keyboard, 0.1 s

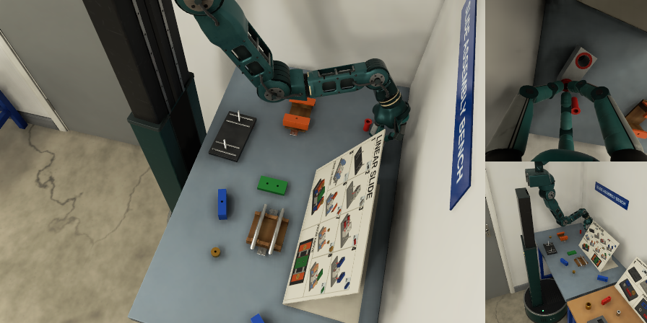R 354 1058 754, 0 100 1, -87 0 49, 9, tips 0 -14 153, 10 6 153, -12 7 153. Base. Camera 1128, -5 84 54, 100 6 0

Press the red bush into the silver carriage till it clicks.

> x8 thumb 0 2 -1 index -4 -2 -1 middle 2 -2 -1
